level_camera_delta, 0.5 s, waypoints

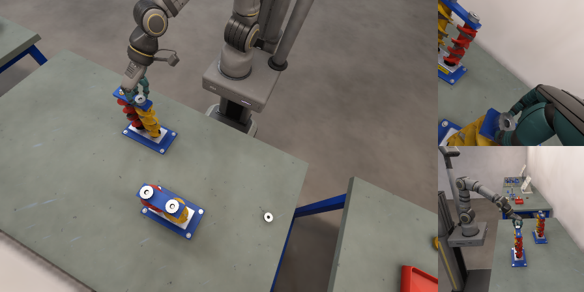R -197 489 374, 0 100 0, -67 0 -75, 12, tips 13 22 104, 12 57 105, 5 36 60. Base. Camera 1502, 7 90 42, 100 -8 0

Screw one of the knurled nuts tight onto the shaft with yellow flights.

R499500500500543499488t503526490i506473488m500500496 B500500500
